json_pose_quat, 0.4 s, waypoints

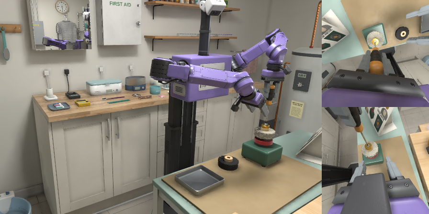R 485 -52 308, 2 71 -71, 100 -2 0, 60. L 453 72 361, 0 0 -100, -48 -88 0, 30. Base. Camera 1137 -1088 657, -77 56 -29, 58 81 2
{"right": {"position": [0.485, -0.052, 0.308], "rotation": [0.266, -0.661, -0.646, -0.274], "gripper": 0.060}, "left": {"position": [0.453, 0.072, 0.361], "rotation": [0.000, 0.969, -0.246, 0.002], "gripper": 0.030}, "base": [0.000, 0.000, 0.000]}

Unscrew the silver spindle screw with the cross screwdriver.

{"right": {"position": [0.486, -0.053, 0.307]}, "left": {"position": [0.454, 0.072, 0.357], "rotation": [0.000, 1.000, 0.016, -0.001], "gripper": 0.021}}
